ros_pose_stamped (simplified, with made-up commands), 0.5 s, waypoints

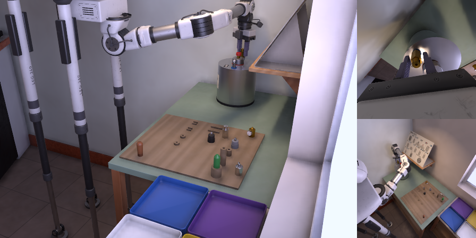R 668 450 226, 0 0 -100, 86 -51 0, 33. Base. Camera 1095 -1257 741, -37 81 -46, 91 41 0
pose: {position: {x: 0.6684, y: 0.4497, z: 0.2256}, orientation: {x: 0.868, y: 0.497, z: -0.001, w: 0.000}}
gripper: {position: 0.0334}
base: {forward: 0.0000, left: 0.0000, turn_left: 0.000}

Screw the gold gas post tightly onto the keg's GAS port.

pose: {position: {x: 0.6685, y: 0.4495, z: 0.2257}, orientation: {x: 0.491, y: 0.871, z: 0.000, w: 0.001}}
base: {forward: 0.0000, left: 0.0001, turn_left: 0.000}
